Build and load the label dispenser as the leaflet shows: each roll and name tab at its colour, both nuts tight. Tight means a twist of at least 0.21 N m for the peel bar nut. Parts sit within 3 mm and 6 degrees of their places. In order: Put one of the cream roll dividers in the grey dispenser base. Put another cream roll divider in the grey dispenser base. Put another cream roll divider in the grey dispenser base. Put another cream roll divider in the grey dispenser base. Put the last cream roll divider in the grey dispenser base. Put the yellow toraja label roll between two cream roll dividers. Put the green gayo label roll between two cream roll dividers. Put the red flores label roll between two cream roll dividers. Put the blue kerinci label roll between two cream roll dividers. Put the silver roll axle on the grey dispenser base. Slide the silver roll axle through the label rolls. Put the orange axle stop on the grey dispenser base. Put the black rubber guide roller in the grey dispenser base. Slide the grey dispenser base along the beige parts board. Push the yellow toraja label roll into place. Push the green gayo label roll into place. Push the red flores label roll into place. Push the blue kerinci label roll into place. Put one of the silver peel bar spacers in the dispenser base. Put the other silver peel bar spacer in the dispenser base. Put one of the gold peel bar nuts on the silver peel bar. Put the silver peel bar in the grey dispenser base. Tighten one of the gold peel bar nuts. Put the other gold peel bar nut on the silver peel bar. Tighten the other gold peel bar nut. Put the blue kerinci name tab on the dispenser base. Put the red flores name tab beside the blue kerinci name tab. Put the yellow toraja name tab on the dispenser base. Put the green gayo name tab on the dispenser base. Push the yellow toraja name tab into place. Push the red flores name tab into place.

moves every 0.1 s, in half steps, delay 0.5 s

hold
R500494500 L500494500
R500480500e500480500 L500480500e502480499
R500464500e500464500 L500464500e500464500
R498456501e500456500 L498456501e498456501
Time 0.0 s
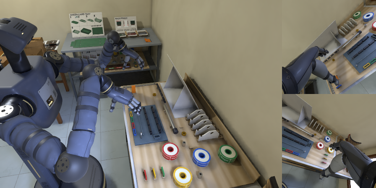C538 R481636395500600500600500503096t515488623i521606624m504606625r487607622l472604602e447627324 L487646500500600500400500497096t515512623i521394624m504394625r487393622l472396602e425659532

R497462499e499460498 L497462499e496460502
R500474500e499472498 L500474500e498472501
R500490500
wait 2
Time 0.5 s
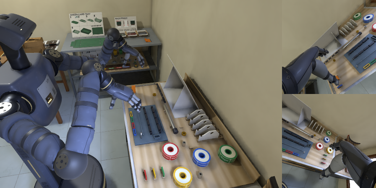C538 R481631395500600500600500503096t515488623i521606624m504606625r487607622l472604602e447623324 L487640500500600500400500497096t515512623i521394624m504394625r487393622l472396602e426655532

R500498500
hold
B501500502
B503500508
B508500519
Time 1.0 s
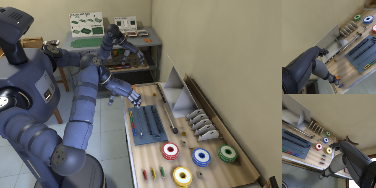C538 R481627395500600500600500503096t515488623i521606624m504606625r487607622l472604602e447617324 L487636500500600500400500497096t515512623i521394624m504394625r487393622l472396602e425650532

L501500502 B513500531
R504502505 L502502504 B518501542
B522501552
L500502504 B525501560
R499500503 B528502567
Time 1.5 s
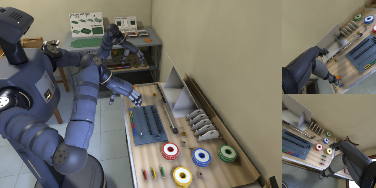C538 R482626397500600500600500504096t515488623i521606624m504606625r487607622l472604602e448617325 L486635502500600500400500496096t515512623i521394624m504394625r487393622l472396602e425649533

R499498503 B531502573
L499500503 B532502576
B533502578
B534503580
B534503579
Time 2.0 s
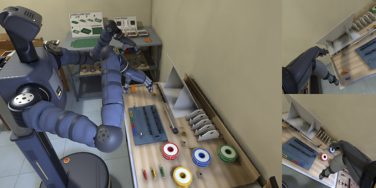C538 R496627422500600500598500522096t515488623i521606624m504606625r487607622l472604602e473617342 L481636526500600500403500478096t515512623i521394624m504394625r487393622l472396602e416650544

B532502575
B530502569
B527502565
B524502558
B521501548
